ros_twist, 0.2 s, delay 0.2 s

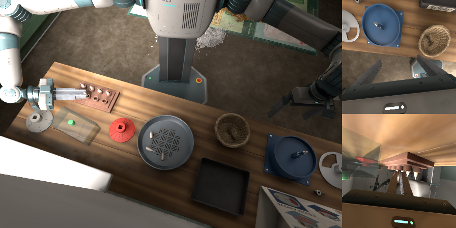R 418 -418 59, -24 91 -33, -97 -25 0, 12. L 521 431 159, 0 0 -100, 0 -100 0, 128. Base. Camera 847 -25 851, -40 1 -91, -4 100 2

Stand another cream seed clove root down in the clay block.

right_twist: {linear: {x: -0.001, y: 0.000, z: -0.003}, angular: {x: 0.00, y: 0.00, z: 0.00}}
right_gripper: {position: 0.008}
left_twist: {linear: {x: 0.000, y: 0.000, z: 0.000}, angular: {x: 0.00, y: 0.00, z: 0.00}}
left_gripper: {position: 0.128}
cmd_vel: {linear: {x: 0.000, y: 0.000}, angular: {z: 0.00}}
